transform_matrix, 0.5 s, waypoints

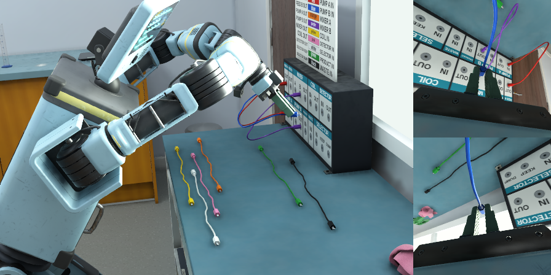R 627 -20 1075, 59 -25 -77, 38 92 -1, 13. L 625 268 1075, 58 26 -77, -40 92 0, 13. Base. Camera 219 -1568 1540, 10 94 -32, 99 -13 -6
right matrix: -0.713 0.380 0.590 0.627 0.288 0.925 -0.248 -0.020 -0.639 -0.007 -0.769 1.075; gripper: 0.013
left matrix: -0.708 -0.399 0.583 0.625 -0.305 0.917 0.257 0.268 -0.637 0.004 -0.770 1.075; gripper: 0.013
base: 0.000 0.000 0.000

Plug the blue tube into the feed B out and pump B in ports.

right gripper: 0.000
left matrix: -0.708 -0.398 0.584 0.625 -0.305 0.917 0.257 0.268 -0.637 0.004 -0.770 1.075; gripper: 0.000
base: -0.001 0.070 0.000
